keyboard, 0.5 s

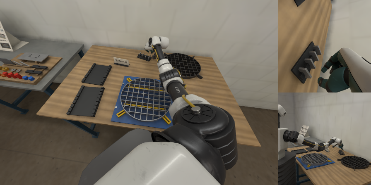R 115 477 794, 22 79 58, -90 -6 42, 5, tips 15 32 124, 15 61 125, 6 44 75, -10 40 66, -22 39 60. Base. Head -38 52. Camera 555, 3 82 58, 100 -3 0

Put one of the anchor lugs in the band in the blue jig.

> d1 f36 w1 x1
